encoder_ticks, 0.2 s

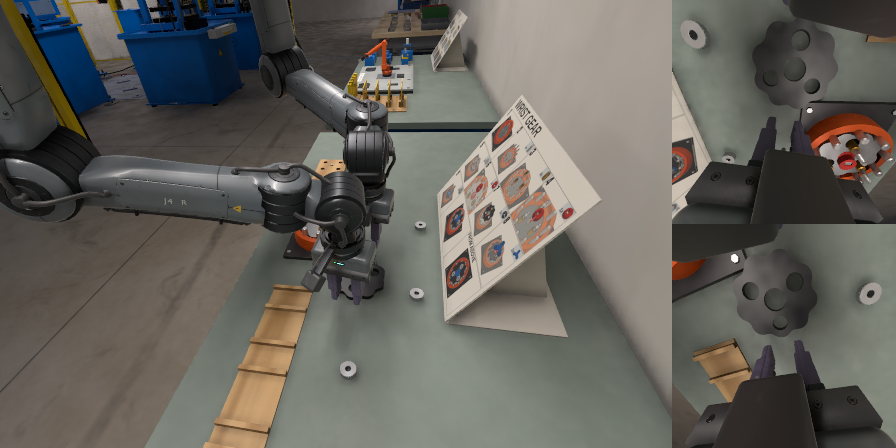R joints -15 0 -26 94 6 -80 -71, 290 -63 39, -4 9 -100, 100 0 -4, 30. L joints -4 9 -33 92 -44 -87 -13, 290 79 52, -3 9 -100, -100 -1 3, 24. Torso joints 680. Base. Camera 446 -455 506, -31 74 -59, 94 34 -7
1880,2045,1755,3114,2116,1137,1239,30,2005,2151,1675,3090,1551,1059,1902,24,680,0,0,2048

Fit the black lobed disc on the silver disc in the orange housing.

1886,2036,1765,3074,2106,1168,1237,30,2030,2170,1636,3049,1574,1101,1915,24,680,0,0,2048
